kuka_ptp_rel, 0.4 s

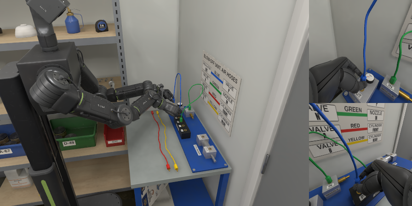R joints 42 -14 -59 49 -25 -65 137, 634 104 96, 57 41 -71, 59 -81 0, 3, tips 14 28 105, 14 50 106, 5 38 53, -8 36 47, -18 35 43. L joints 17 12 -9 85 -9 -49 87, 643 247 97, 59 -39 -71, -55 -84 0, 3, tips 13 -29 104, 13 -51 106, 6 -38 52, -9 -36 47, -18 -35 43. Torso joints 871. Base. Camera 276 -891 767, 18 85 -50, 97 -22 -3

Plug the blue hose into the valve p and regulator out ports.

R: PTP_REL {A1 1.97, A2 0.24, A3 -5.14, A4 -3.15, A5 3.36, A6 1.09, A7 4.03}
R: GRIP(0.0)
L: PTP_REL {A1 -0.12, A2 -0.29, A3 0.05, A4 -2.00, A5 -0.66, A6 2.04, A7 0.51}
L: GRIP(0.0)
L: SET_thumb({thumb_x 1.3, thumb_y -0.1, thumb_z -0.5})
L: SET_index({index_x 0.8, index_y 0.3, index_z -1.1})
